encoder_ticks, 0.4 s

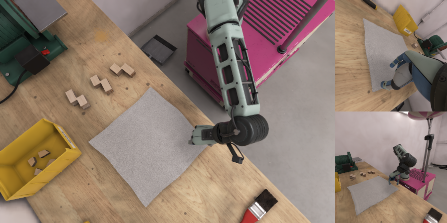R joints -14 35 47 76 -61 89 105, 847 309 964, 0 -1 -100, 74 -67 1, 29, tips 13 10 105, 13 68 105, 6 37 62, -9 33 55, -18 33 50. Camera 972 337 1731, -15 -23 -96, -75 66 -5
1894,2441,2578,2912,1351,3065,3244,29,13,10,105,13,68,105,6,37,62,-9,33,55,-18,33,50

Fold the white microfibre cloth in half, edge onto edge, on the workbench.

1898,2443,2566,2969,1352,3027,3290,30,12,10,105,12,69,105,6,37,63,-9,34,56,-18,33,51
